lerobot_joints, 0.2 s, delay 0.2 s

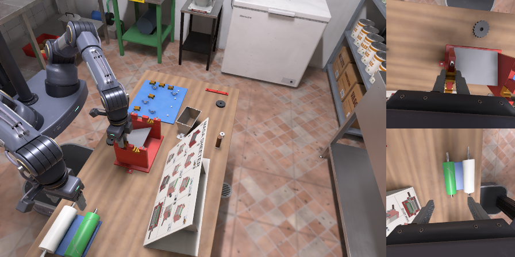R joints 16 32 -4 60 -17 82 -109, 530 -441 233, 0 0 -100, -100 -3 0, 75. L joints -37 65 -1 53 -15 75 45, 528 -127 141, 0 0 -100, -5 100 0, 21. Torso joints 505. Base. Camera 908 -680 933, -13 67 -73, 96 27 8
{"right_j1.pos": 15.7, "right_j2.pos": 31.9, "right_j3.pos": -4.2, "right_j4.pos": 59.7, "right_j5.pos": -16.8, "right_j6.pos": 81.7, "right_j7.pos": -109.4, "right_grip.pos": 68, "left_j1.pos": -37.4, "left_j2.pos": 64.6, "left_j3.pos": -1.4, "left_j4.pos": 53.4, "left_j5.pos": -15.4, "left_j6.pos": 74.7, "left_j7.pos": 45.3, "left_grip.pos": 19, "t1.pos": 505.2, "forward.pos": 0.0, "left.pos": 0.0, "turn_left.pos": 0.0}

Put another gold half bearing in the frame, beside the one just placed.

{"right_j1.pos": 15.7, "right_j2.pos": 31.9, "right_j3.pos": -4.2, "right_j4.pos": 59.7, "right_j5.pos": -16.8, "right_j6.pos": 81.7, "right_j7.pos": -109.4, "right_grip.pos": 68, "left_j1.pos": -37.1, "left_j2.pos": 65.2, "left_j3.pos": -1.5, "left_j4.pos": 54.2, "left_j5.pos": -15.4, "left_j6.pos": 73.3, "left_j7.pos": 45.4, "left_grip.pos": 0, "t1.pos": 505.2, "forward.pos": 0.0, "left.pos": 0.0, "turn_left.pos": 0.0}
